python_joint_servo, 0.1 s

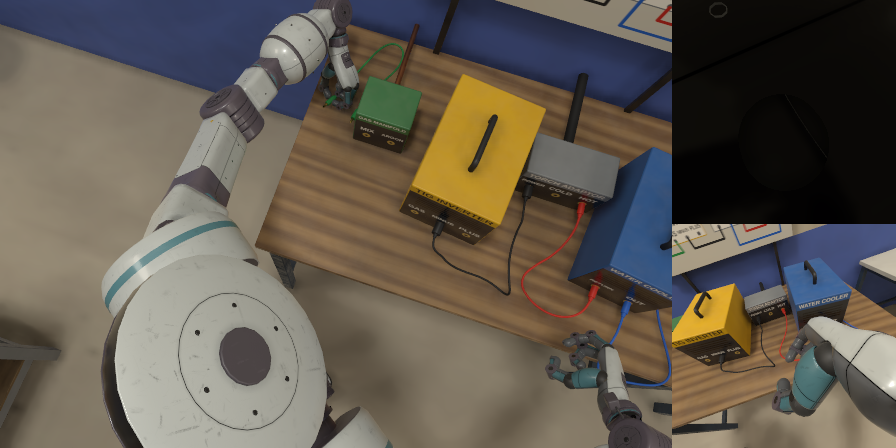R joints 18 42 12 116 76 -92 32, 531 -327 269, -24 61 -75, 97 10 -23, 19, tips 24 31 133, 25 86 135, 9 55 94. L joints 48 41 -22 42 81 -107 -88, 581 542 -1, -41 -6 -91, -15 99 0, 3, tips 24 -41 133, 27 -73 135, 9 -55 93. Torso joints 560. Base. Camera 108 -57 1381, 18 20 -96, 81 -59 3
right.servo_j([0.315, 0.727, 0.207, 2.030, 1.334, -1.611, 0.564])
right.gripper.move(0.019)
right.move_thumb(0.024, 0.031, 0.133)
right.move_index(0.025, 0.086, 0.135)
right.move_middle(0.009, 0.055, 0.094)
left.servo_j([0.842, 0.722, -0.386, 0.739, 1.406, -1.875, -1.536])
left.gripper.move(0.003)
left.move_thumb(0.024, -0.041, 0.133)
left.move_index(0.027, -0.073, 0.135)
left.move_middle(0.009, -0.055, 0.093)
torso.move(0.560)
base.move(0.000, 0.000, 0.000)

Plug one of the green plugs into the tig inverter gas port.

left.servo_j([0.843, 0.721, -0.386, 0.737, 1.406, -1.875, -1.537])
left.gripper.move(0.002)
left.move_thumb(0.024, -0.042, 0.133)
left.move_index(0.027, -0.072, 0.135)
